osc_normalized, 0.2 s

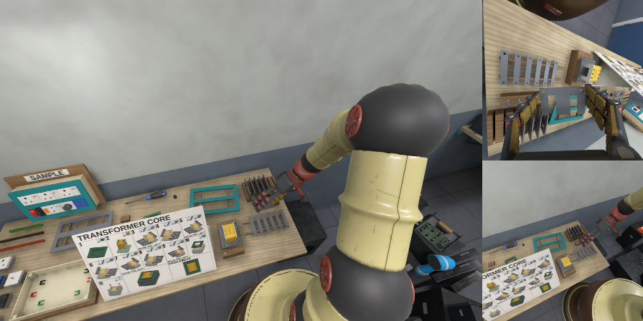R 430 -20 920, -2 55 -83, -27 80 54, 95. Base. Camera 53 172 1668, 64 -15 -75, -22 -97 0

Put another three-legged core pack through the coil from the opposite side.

[-0.053, 0.057, -0.021, -0.096, -0.102, 0.164, -0.37, 0.000, 0.000, 0.000]
